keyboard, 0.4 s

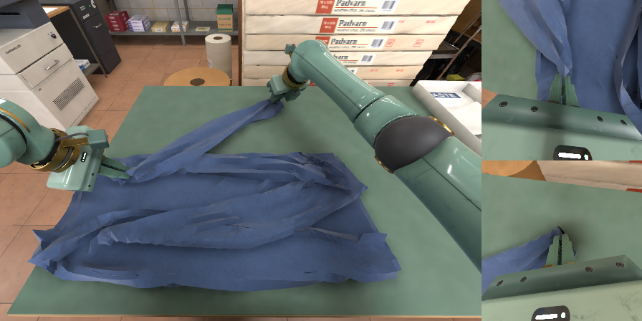R 117 375 585, -23 84 50, 92 1 40, 3. L -265 356 264, 27 89 36, -6 39 -92, 4. Base. Head 0 50. Camera 1217, 0 77 64, 100 0 0

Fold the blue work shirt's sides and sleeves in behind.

R> d17 r35 s20 q11 j2 x3 L> x2
